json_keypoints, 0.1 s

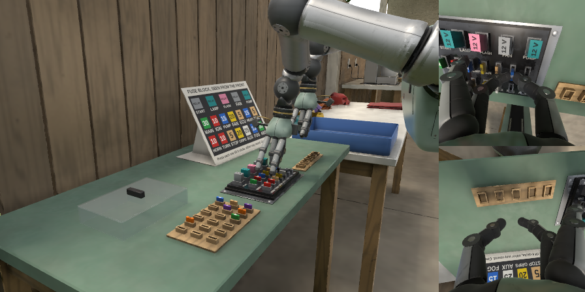R 416 -270 101, 2 12 -99, 18 98 12, 20, tips 0 -20 145, 23 96 135, 0 18 146, -23 103 129. L 469 -38 48, 9 11 -99, -16 -98 -13, 0, tips 0 9 144, 23 -78 145, 0 -7 146, -23 -78 145. Base. Camera 262 951 373, 36 -90 -26, -93 -37 -1
{"right": {"points": [414.0, -283.9, 220.1, 412.8, -289.2, 98.5, 419.9, -249.9, 103.4], "thumb": [0.0, -19.7, 145.0], "index": [23.0, 95.6, 135.2], "middle": [0.0, 18.3, 146.4], "ring": [-23.0, 102.8, 129.1]}, "left": {"points": [458.3, -51.6, 166.7, 467.3, -47.9, 46.6, 470.5, -28.3, 49.1], "thumb": [0.0, 9.0, 143.8], "index": [23.0, -78.2, 145.2], "middle": [0.0, -6.9, 145.6], "ring": [-23.0, -77.7, 145.0]}, "base": [0.0, 0.0, 0.000]}

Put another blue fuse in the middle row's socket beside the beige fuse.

{"right": {"points": [413.8, -283.8, 220.1, 412.7, -289.3, 98.6, 419.8, -249.8, 103.4], "thumb": [0.0, -19.0, 144.4], "index": [23.0, 99.6, 131.5], "middle": [0.0, 17.9, 146.3], "ring": [-23.0, 102.7, 129.1]}, "left": {"points": [467.2, -53.8, 162.1, 468.6, -48.4, 41.8, 472.0, -28.9, 44.4], "thumb": [0.0, -11.7, 132.0], "index": [23.0, -78.1, 145.3], "middle": [0.0, 24.8, 124.6], "ring": [-23.0, -78.1, 145.1]}}
